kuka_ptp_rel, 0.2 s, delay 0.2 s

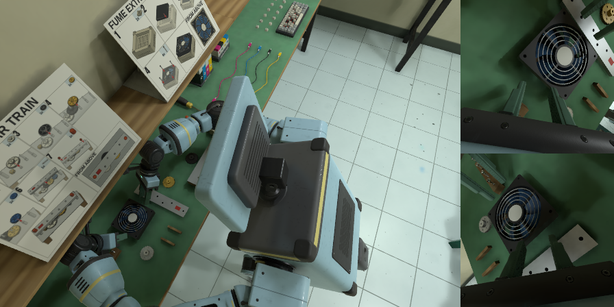R joints 113 18 -76 80 90 -64 11, 603 43 850, 11 58 -80, 76 -58 -31, 40. L joints 122 35 -87 63 112 -86 -40, 632 210 849, -11 -41 -91, -91 -32 26, 40. Torso joints 301. Base. Camera 175 308 1892, 13 -46 -88, -96 -27 0

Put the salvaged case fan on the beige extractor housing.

R: PTP_REL {A1 0.17, A2 -0.48, A3 0.04, A4 -0.50, A5 -0.07, A6 -0.72, A7 7.94}
L: PTP_REL {A1 -0.01, A2 0.46, A3 -0.09, A4 0.41, A5 1.03, A6 0.69, A7 7.83}
